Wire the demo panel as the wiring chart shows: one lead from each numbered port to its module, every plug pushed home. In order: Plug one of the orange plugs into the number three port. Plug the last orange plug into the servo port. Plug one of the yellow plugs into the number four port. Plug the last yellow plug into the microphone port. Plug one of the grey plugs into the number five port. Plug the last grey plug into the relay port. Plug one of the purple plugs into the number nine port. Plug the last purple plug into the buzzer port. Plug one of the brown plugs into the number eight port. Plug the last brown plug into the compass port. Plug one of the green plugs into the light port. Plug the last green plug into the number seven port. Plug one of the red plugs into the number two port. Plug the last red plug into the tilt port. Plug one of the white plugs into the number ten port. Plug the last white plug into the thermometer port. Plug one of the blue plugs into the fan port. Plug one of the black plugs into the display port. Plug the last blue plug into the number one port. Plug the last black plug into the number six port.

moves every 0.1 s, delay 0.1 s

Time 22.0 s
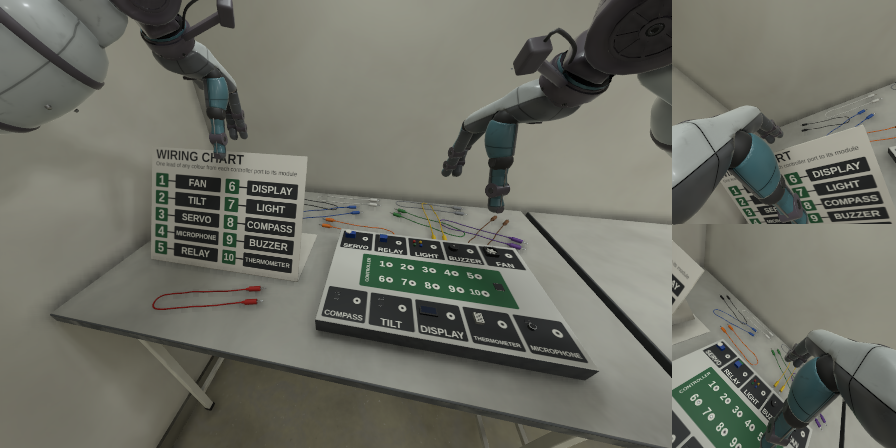C536 R559544346500600501493499600119t521486652i530630654m506630655e655543275 L443531374500600500507500400119t522514652i530370654m506370654e360528287 E495535

hold
Li499500500m500502500
Li497500500m500524498
Li495500500m500554482
Li494500499m502566454
Li495500499m503547449
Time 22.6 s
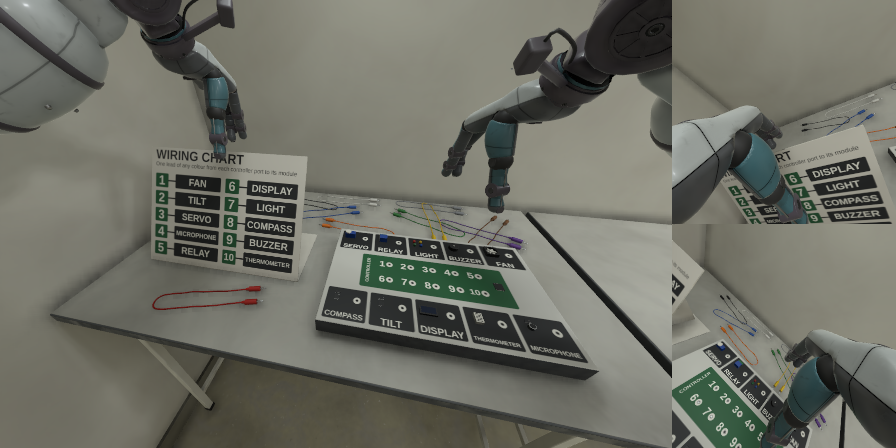C536 R559544346500600501493499600119t521486652i530630654m506630655e655543275 L443531374500600500507500400108t522514652i527370653m506399650e360528287 E495535

Lm502519464
Lm501505486
Lm500501492
hold
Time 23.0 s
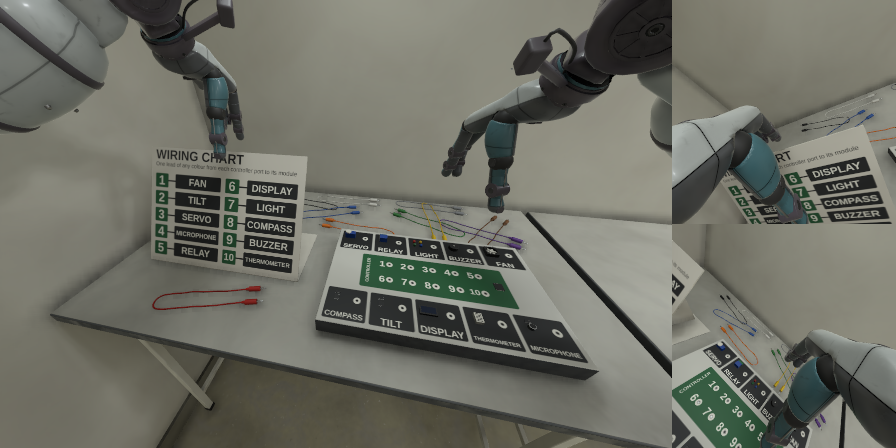C536 R559544346500600501493499600119t521486652i530630654m506630655e655543275 L443531374500600500507500400083t522514652i522376654m508445598e360528287 E495535

Lm500500496
Ri498500500m500492500
Ri496500500m500468494
Ri494500499m501439471
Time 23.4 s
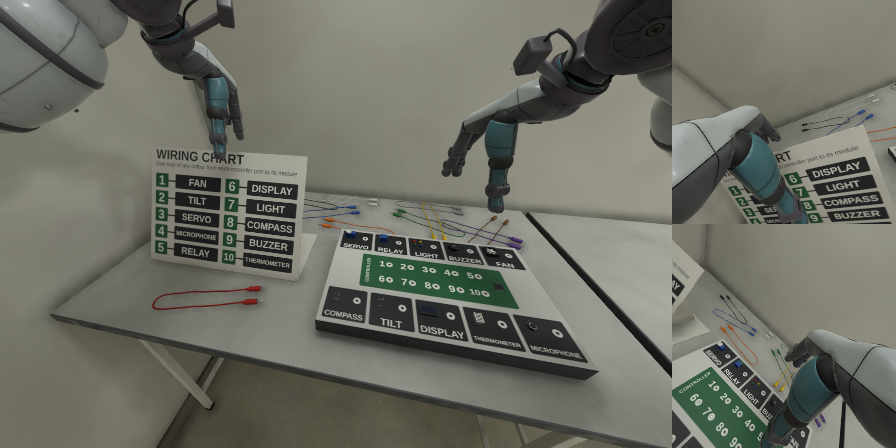C536 R559544346500600501493499600119t521486652i529630654m506628655e655543275 L443531374500600500507500400083t522514652i522376654m508446593e360528287 E495535

Ri494500499m502438446
Rm502463453
Rm501488474
Rm501497491
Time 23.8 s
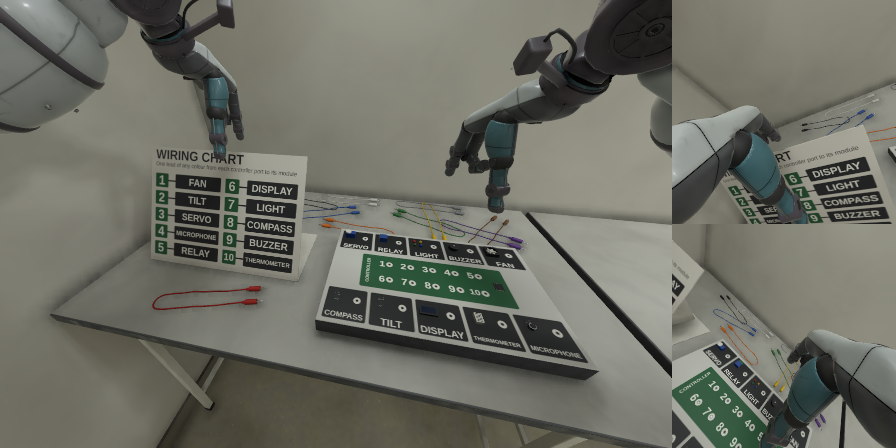C536 R559544346500600501493499600087t521486652i522629653m508557605e655543275 L443531374500600500507500400083t522514652i522376654m508446593e360528287 E495535

Rm501499493
hold
hold
R500501500 L500501500
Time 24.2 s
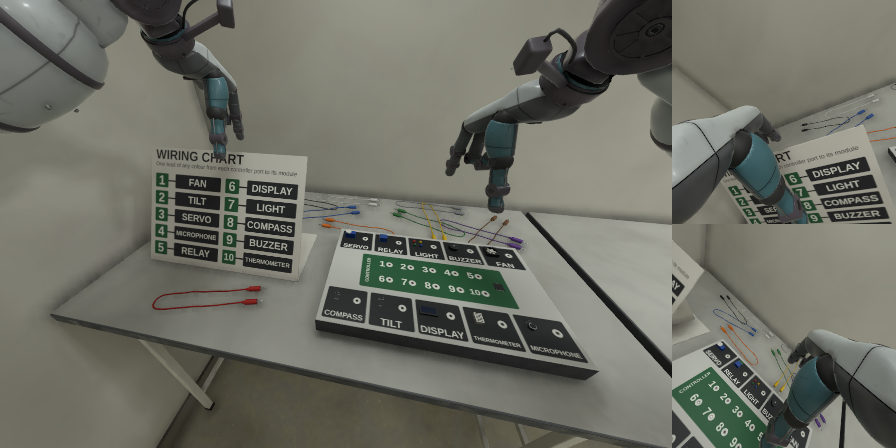C536 R559544346500600501493499600085t521486652i522629653m509555593e655543275 L443531374500600500507500400083t522514652i522376654m508446593e360528287 E495535

hold
Re501496497 Le499497498
Re501494496 Le499495497
hold
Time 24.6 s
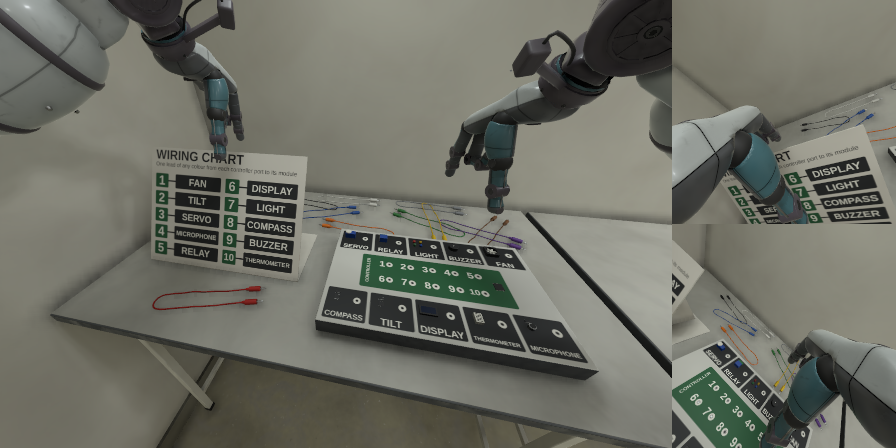C536 R559544346500600500493500600085t521486652i522629653m509555593e655543274 L443532374500600500507500400083t522514652i522376654m508446593e360528287 E495535

Re502494495 Le499496497
Re503491494 Le499494496
Re503489492 Le498491495
Re503490493 L500502500e498493495
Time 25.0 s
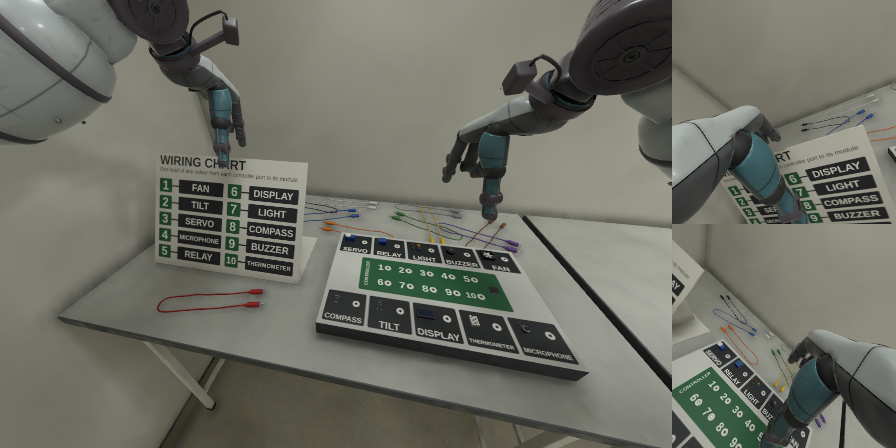C536 R559548347500600501493499600085t521486652i522629653m509555593e655544274 L443536376500600500507500400083t522514652i522376654m508446593e359530287 E495535

Re503489492 Le498491495
Re503489492 Le498492495
R500501501e503487492 L500500500e498490494
R500502500e503487492 Le498490495
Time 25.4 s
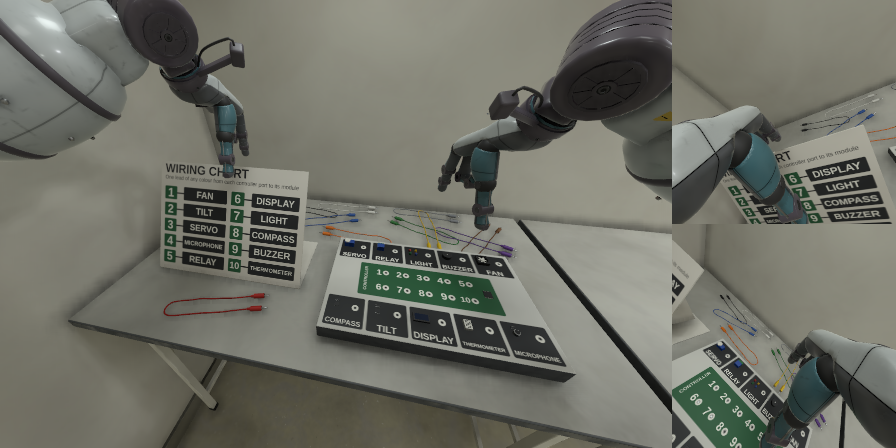C536 R559555349500600501493499600085t521486652i522629653m509555593e656546273 L443543378500600500507500400083t522514652i522376654m508446593e359533287 E495535

Re502488493 Le498491495
Re502487493 Le498491495
Re502488493 L500500500e499491495
Re502486492 Le498490495
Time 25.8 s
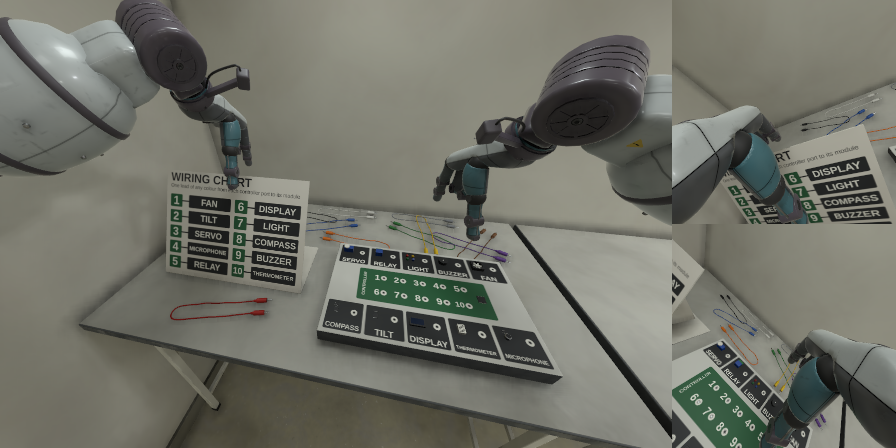C536 R559562351500600500493500600085t521486652i522629653m509555593e657548271 L443550379500600500507500400083t522514652i522376654m508446593e358536287 E495535

Re502484492 Le498488495
Re502485493 Le498488495
Re502487494 L500501500e499490495
Re501487494 Le499490495
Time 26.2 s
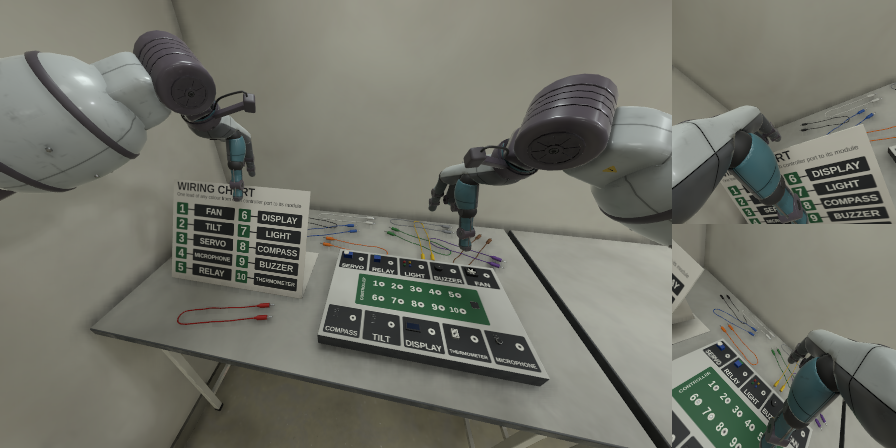C536 R558570353500600501492499600085t521486652i522629653m509555593e658550270 L443558381500600500507500400083t522514652i522376654m508446593e357540287 E495535

Re502484493 Le499487495
R501501500e502484493 Le499487495
Re501486494 Le499489495
Re501485494 L500500500e499488495
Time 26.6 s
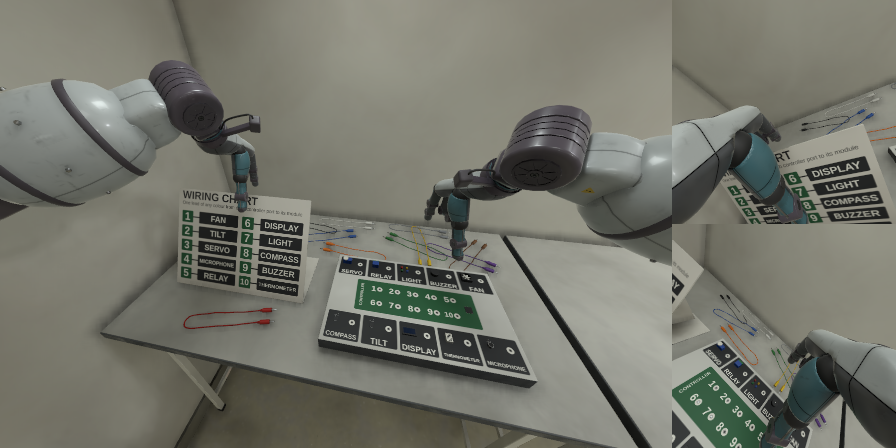C536 R558579355500600500492500600085t521486652i522629653m509555593e658553270 L442567383500600500507500400083t522514652i522376654m508446593e356543287 E495535

R500500500e501484495 Le500487494
Re501483494 Le500487495
Re500483495 Le500486495
Re500484495 Le500487495
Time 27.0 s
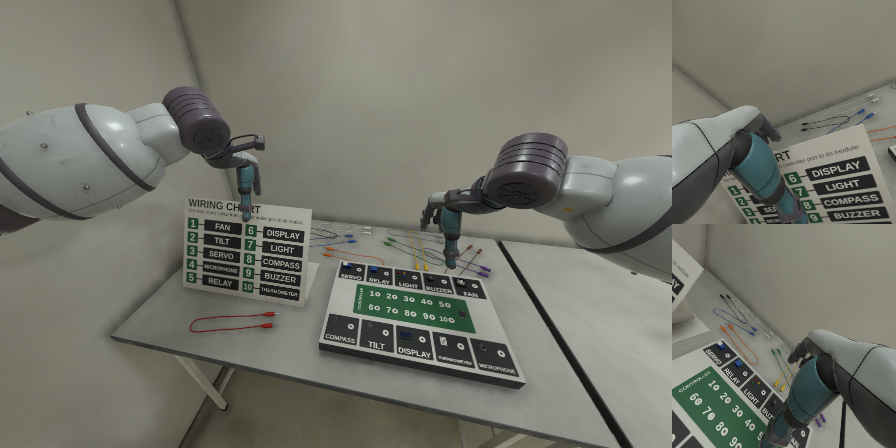C536 R558588357500600500492500600085t521486652i522629653m509555593e658555270 L442576385500600500507500400083t522514652i522376654m508446593e356547287 E495535

Re500485495 Le500486495
Re500485495 L500501500e501487495
Re499484495 Le501486494
Re499482495 Le501484494
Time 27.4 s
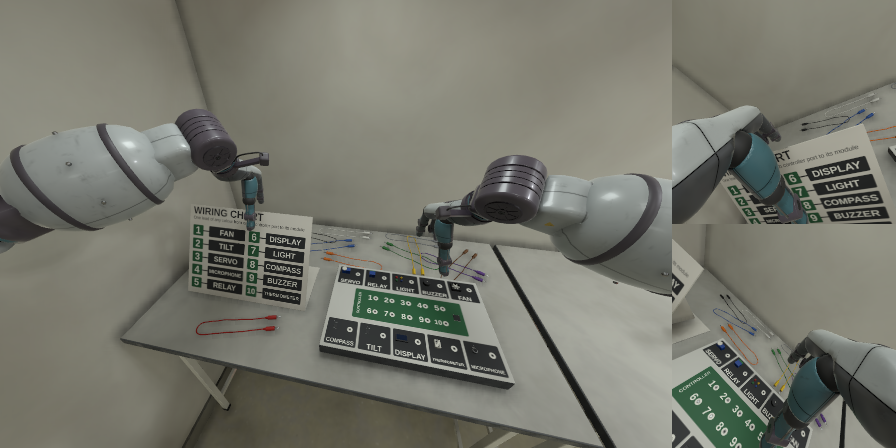C536 R558597360500600500492500600085t521486652i522629653m509555593e658557271 L442584388500600500507500400083t522514652i522376654m508446593e356550288 E495535

Re499482495 Le502484494
Re499483495 Le502484493
Re498482495 L500499499e503482493
Re498481495 Le503481492
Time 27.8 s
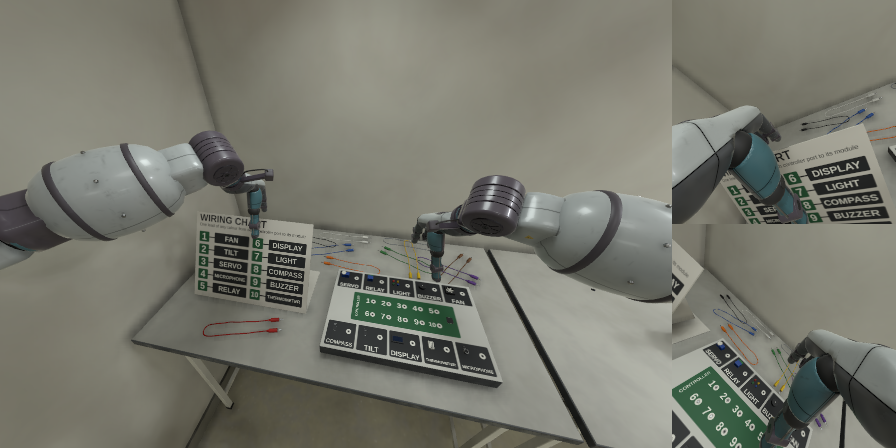C536 R558607364500600500492500600085t521486652i522629653m509555593e657560273 L442594393500600500507500400083t522514652i522376654m508446593e356553290 E495535

R501500499e497482494 Le504481492
Re497483494 Le504482493
Re497485495 Le504485494
Re497489497 L499501500e504489495
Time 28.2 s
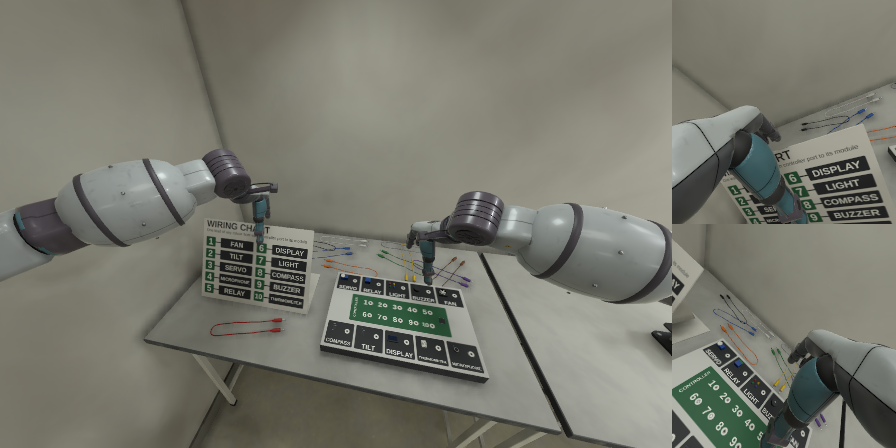C536 R557617370500600500492500600085t521486652i522629653m509555593e656564277 L441605399500600500507500400083t522514652i522376654m508446593e357556294 E495535

R500499500e497491497 L500498500e503490495
Re498492498 Le503490496
R500498500e498493498 Le503492497
R500498500e498495499 L500498500
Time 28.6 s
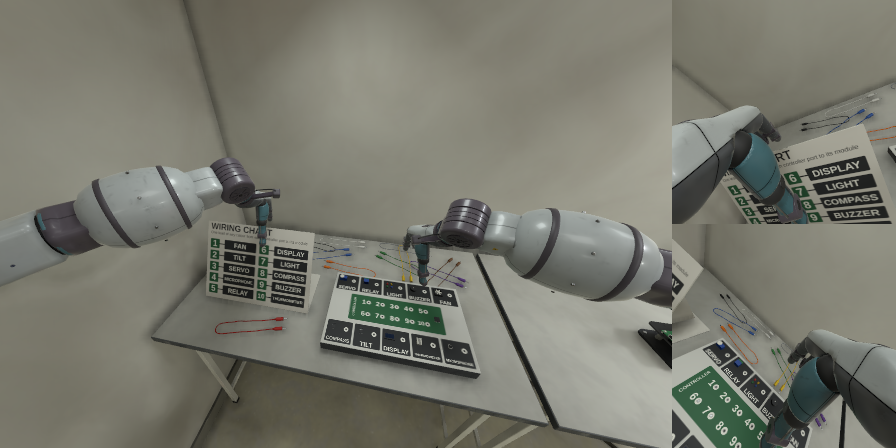C536 R557623375499600500492500600085t521486652i522629653m509555593e655566281 L441611404500600500507500400083t522514652i522376654m508446593e358558297 E495535

Re499496499
hold
hold
hold
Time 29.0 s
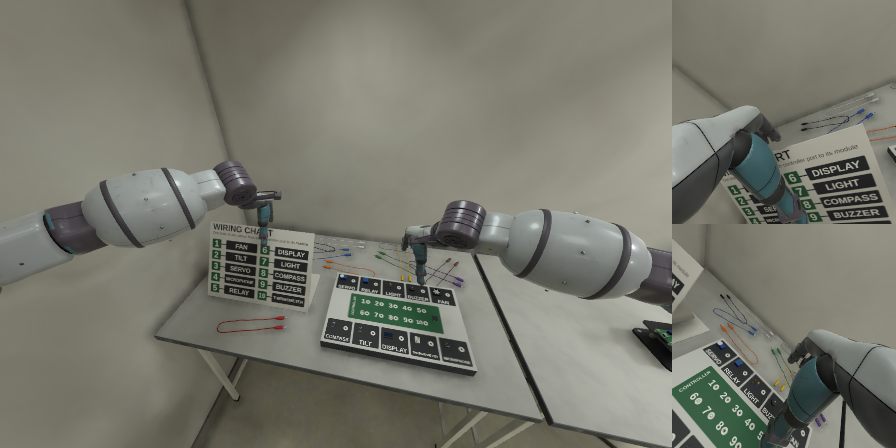C535 R556625377499600500492500600085t521486652i522629653m509555593e654566282 L441613406500600500507500400083t522514652i522376654m508446593e359558298 E495535

hold
hold
hold
hold
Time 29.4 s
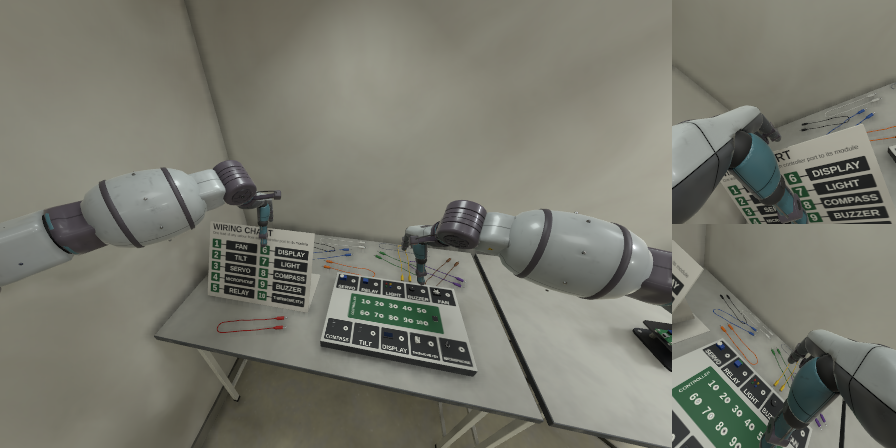C536 R557625377499600500492500600085t521486652i522629653m509555593e654566282 L441613406500600500507500400083t522514652i522376654m508446593e359558298 E495535

R499499500
R498500499499501501500
R495502496498502504500
R491504494497503507500
R488505491496503509500e501499497
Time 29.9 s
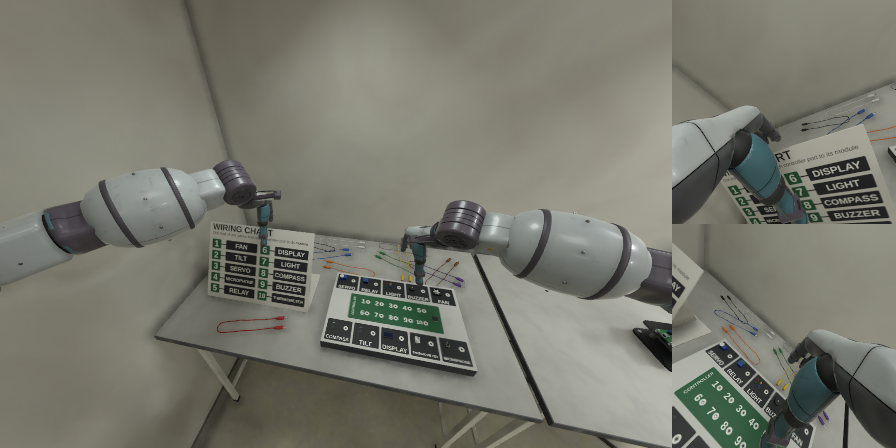C536 R555625376496600498494501600085t521486652i522629653m509555593e654566282 L441613406500600500507500400083t522514652i522376654m508446593e359558298 E495535

R484506489494504512500e501498497
R482506487493506515500e502499496
R479508483491507517500e502502496
R476506481489509519500e502502496
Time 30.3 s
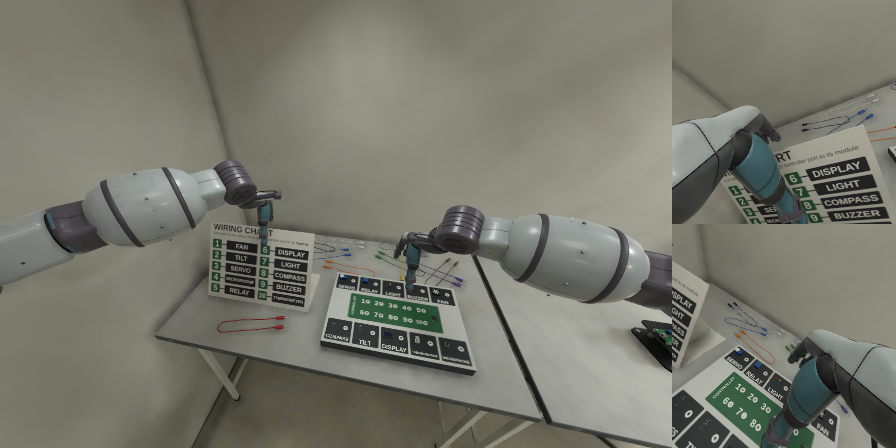C535 R547629372478597491500510600085t521486652i522629653m509555593e654566282 L441613406500600500507500400083t522514652i522376654m508446593e359558298 E495535

R473502481487511522500e502500495
R472501480485512524500e502501495
R471500479483514525500e503502494
R471497479480516527500e503502494
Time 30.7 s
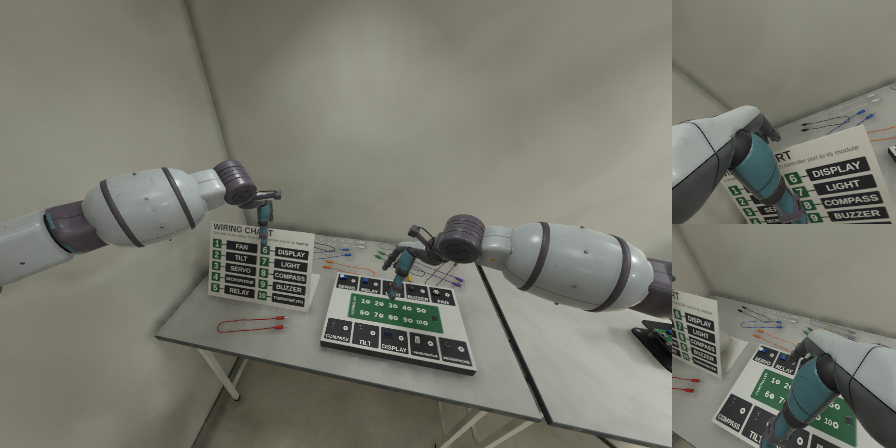C535 R535629363448582479509530595085t521486652i522629653m509555593e655567280 L441613406500600500507500400083t522514652i522376654m508446593e359558298 E495535

R471492480478519528500e504501492
R473490482475521529500e504501492
R476487485473522530500e503501492
R479485490470524530500e504501492
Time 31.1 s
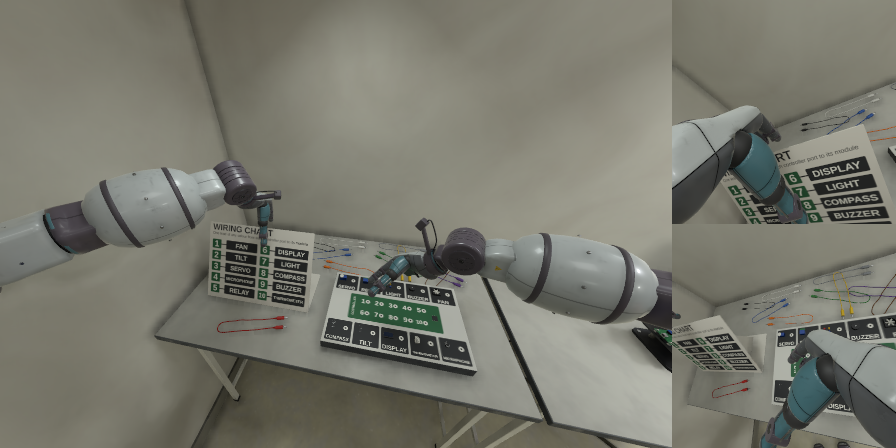C536 R522625354415547477515564576085t521486652i522629653m509555593e656568277 L441613406500600500507500400083t522514652i522376654m508446593e359558298 E495535

R483484495467526530500e504502492
R488485499465528530500e504502491
R494485505463529531500e504501490
R498482513463530531500e503501493
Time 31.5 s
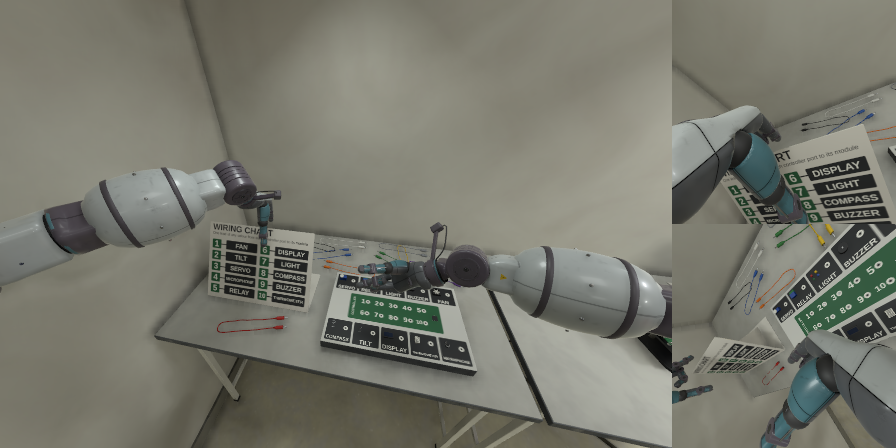C536 R515616353400501502501594533085t521486652i522629653m509555593e658568274 L441613406500600500507500400083t522514652i522376654m508446593e359558298 E495535

R500474524464529532500e501501498
R502468533465529533500e499501502
R506465541466529533500e497500505
R511470541465528534500e496501506
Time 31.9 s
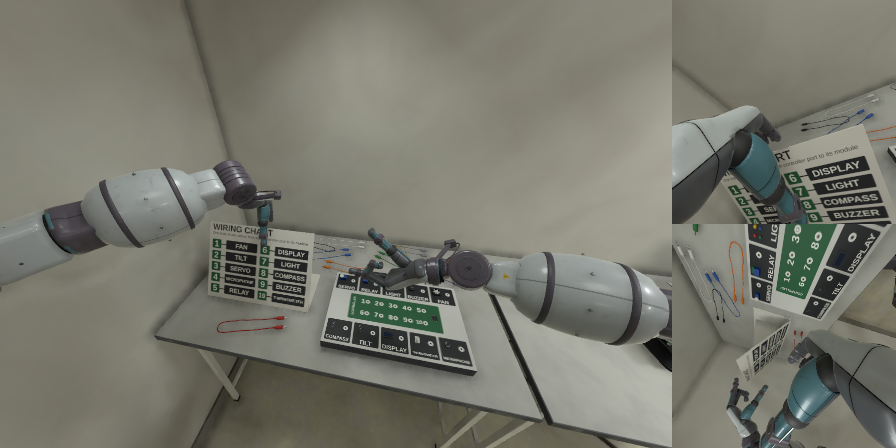C536 R516604366418471550461592490085t521486652i522629653m509555593e658569273 L441612406500600500507500400083t522514652i522376654m508446593e359558298 E495535

R516478540465528535500
R521484538464528535500 L500500500
R523490535464527534500e497500506
R525497531465527534500e497499506
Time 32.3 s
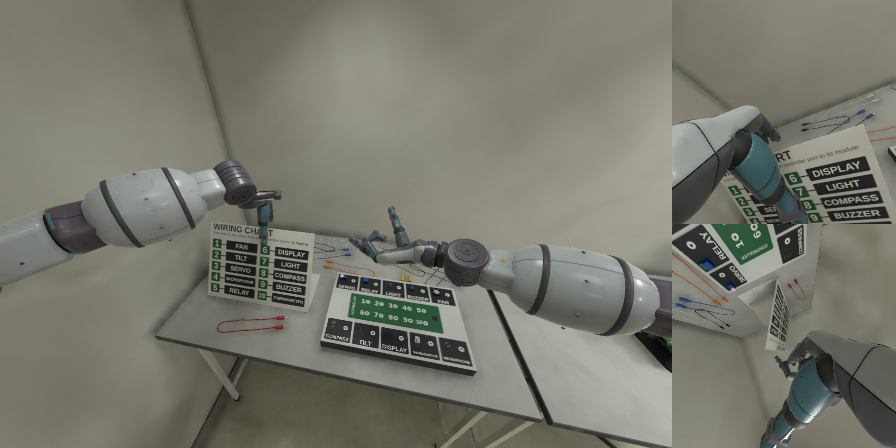C536 R525595385461478589417551476085t521486652i522629653m509555593e657569275 L441613406500600500507500400083t522514652i522376654m508446593e359558298 E495535

R525504527466527534500e497500506
R525509523466526534500e497501506
R524514517467526534500e497501506
R523517512468526532500e497500506
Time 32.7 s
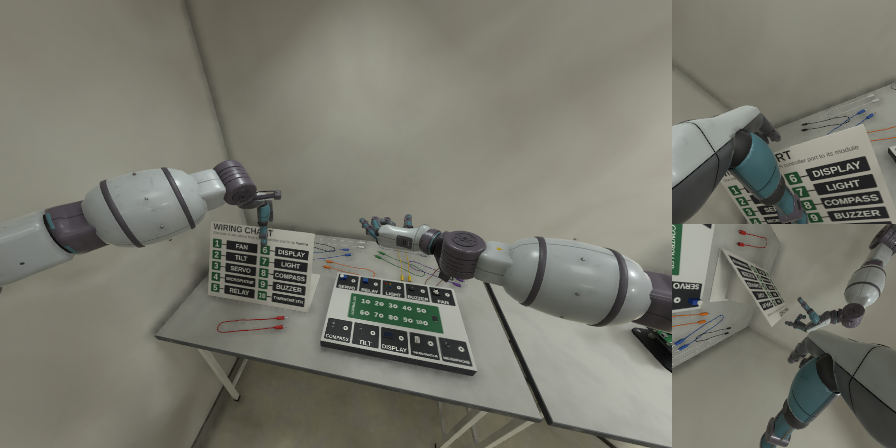C536 R537599396499517598400498499085t521486652i522629653m509555593e656568277 L441613406500600500507500400083t522514652i522376654m508446593e359558298 E495535

R520519506469526531500e497499505
R518521502470526529500e498499505
R516521497472525527500e497500505
R515520495474524523500e498500505
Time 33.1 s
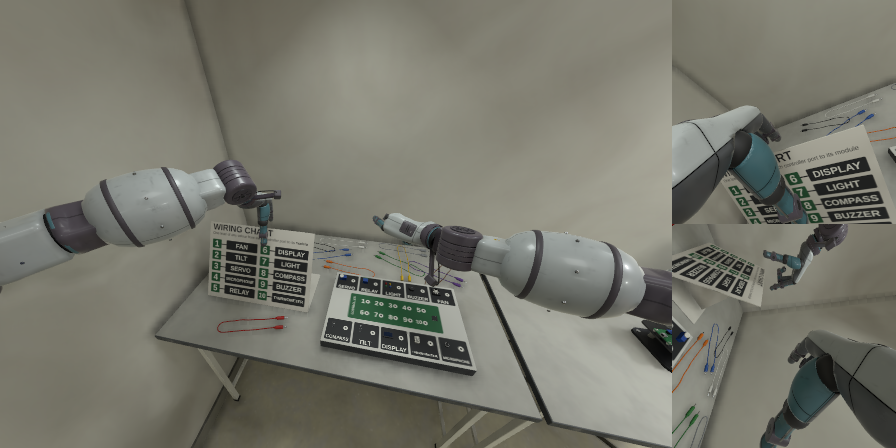C535 R546609398514561578417465543085t521486652i522629653m509555593e655568280 L441613406500600500507500400083t522514652i522376654m508446593e359558298 E495535

R515517493477523520500e498500504
R514515491479522517500
R513513488480520514500
R511511487481518512500
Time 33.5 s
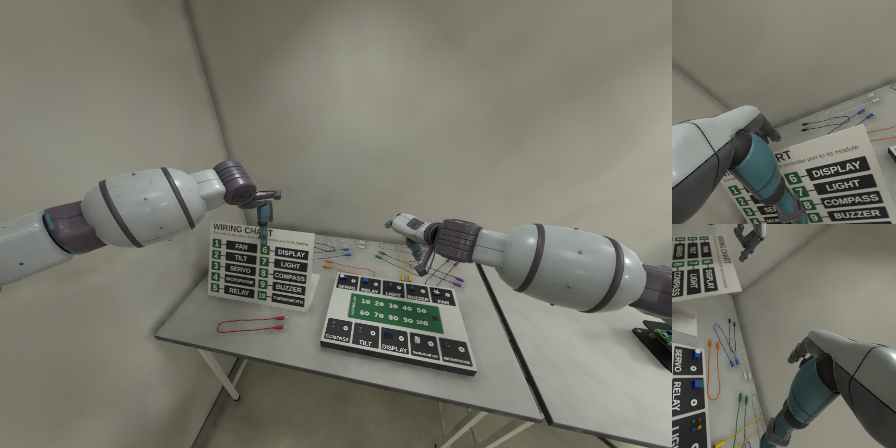C536 R552617393513587548446465577085t521486652i522629653m509555593e654568281 L441613406500600500507500400083t522514652i522376654m508446593e359558298 E495535

R509510486483517511500
R507510485484516509500
R506508486485514508500
R504506487487513507500
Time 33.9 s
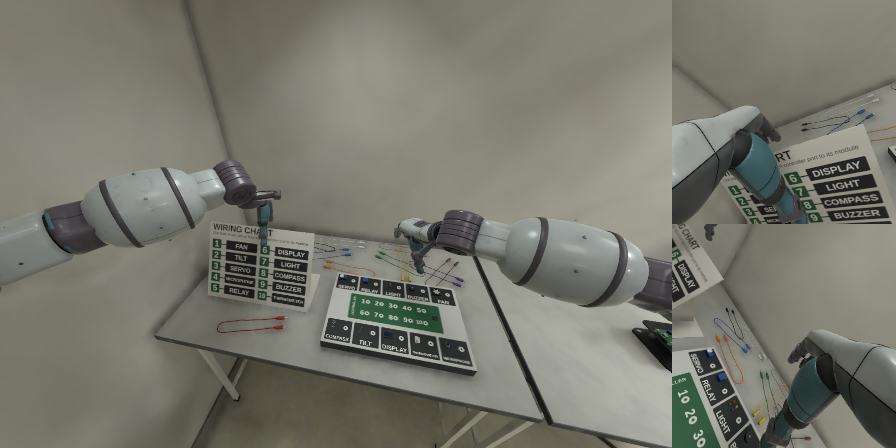C536 R555622386508597523471480594085t521486652i522629653m509555593e654568281 L441613406500600500507500400083t522514652i522376654m508446593e359558298 E495535

R504505487488511505500
R503504488490509504500
R502502490492507504500
R501502492493506503500
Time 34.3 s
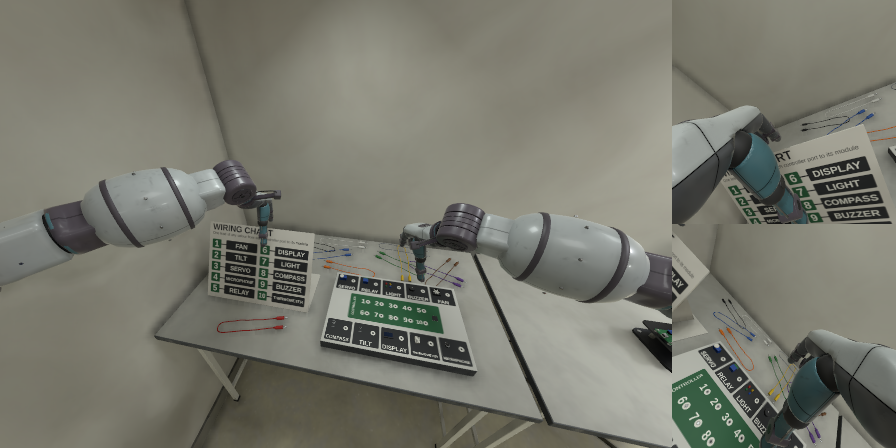C536 R556624380502600507486493599085t521486652i522629653m509555593e654568282 L441612406500600500507500400083t522514652i522376654m508446593e359558298 E495535

R501501494495505502500
R501501496497503501500
hold
R500500500499500500500
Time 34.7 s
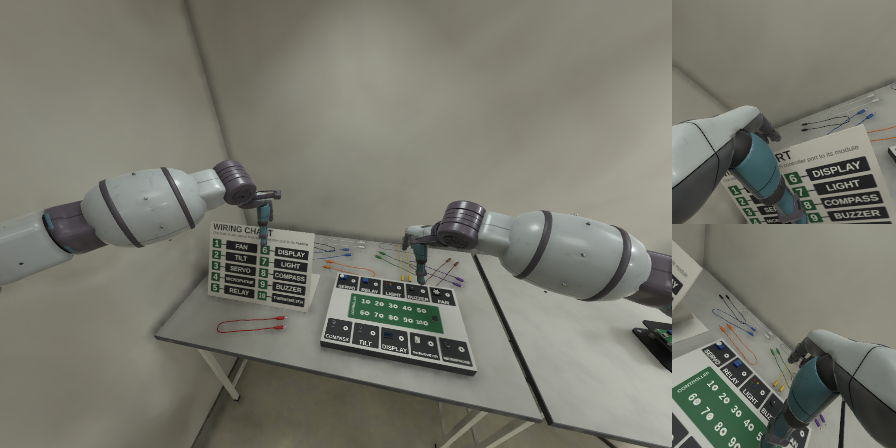C536 R557625377499600501492499600085t521486652i522629653m509555593e654568282 L441613406500600500507500400083t522514652i522376654m508446593e359558298 E495535

hold
hold
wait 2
E500501
E505515
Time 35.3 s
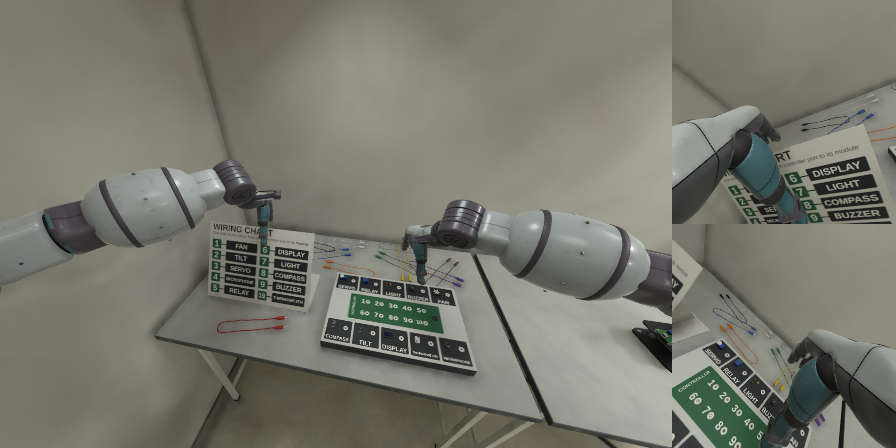C536 R557625378499600500492500600085t521486652i522629653m509555593e654568282 L441613406500600500507500400083t522514652i522376654m508446593e359558298 E495535

E512539
E519560
E519563
E514545
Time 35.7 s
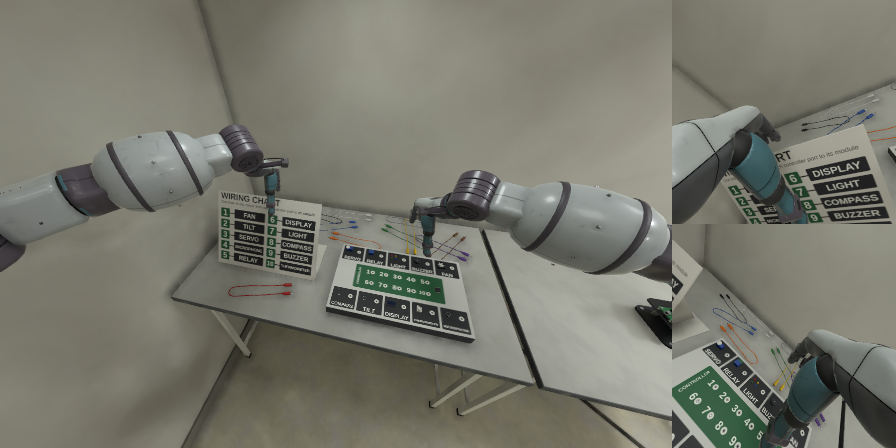C544 R563622376499600500497500600085t521486652i522629653m509555593e656565276 L449609410500600500503500400083t522514652i522376654m508446593e362555306 E498544

hold
hold
hold
hold
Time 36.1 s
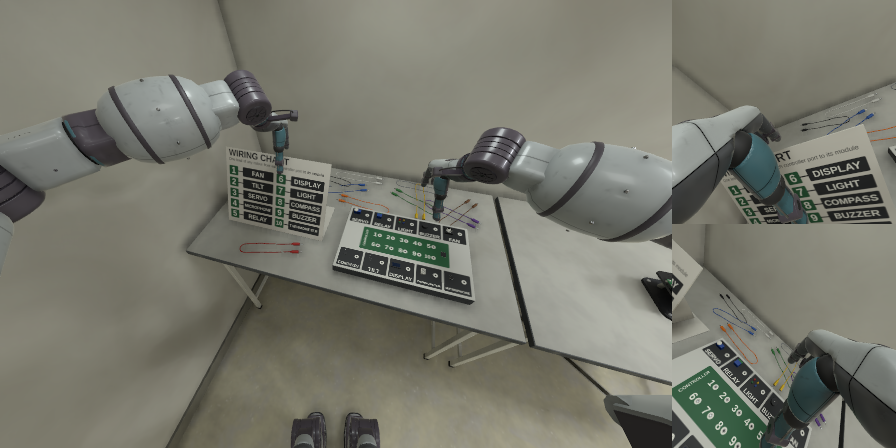C551 R569619375499600500500500600085t521486652i522629653m509555593e658563272 L455607413500600500499500400083t522514652i522376654m508446593e365553312 E500551

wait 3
R488506515500502502500t500503501i499489502 Lt500497501i499504500
R476511531500503505500t500507501i499486502 Lt500493501i499507500
R468515540500505508500t500510501i500485501 Lt500491501i500508499
R467515543501506509500t500510500i500489500 Lt500490501i500507499
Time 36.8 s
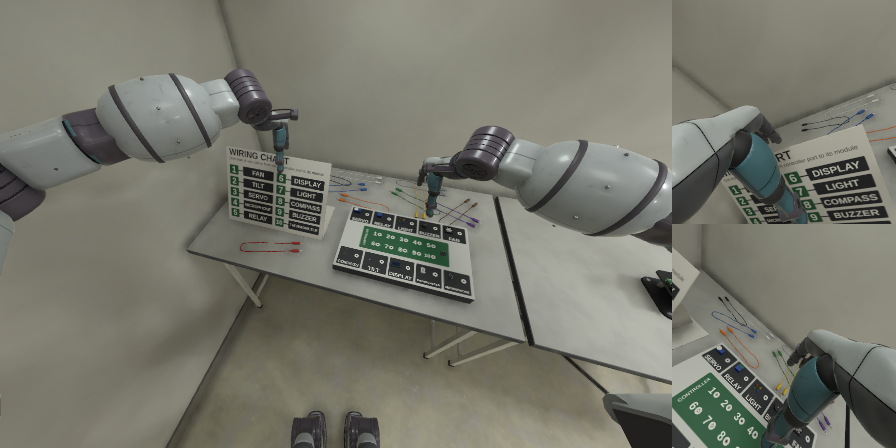C551 R564621381496600500503500600077t522489653i521620654m509555593e654566278 L455607413500600500499500400077t522511653i521381656m508446593e365553313 E500551

R467516542502507511500t500510500i500490500 Lt500490500i500507499
R468515541502507512500t500510500i500490495e473520528 Lt500489500i500508500
R468515541503508512500t500510500i501489490 Lt500489500i500510496
R468515542503509513500t500510499i502490485 Lt500491499i501510490
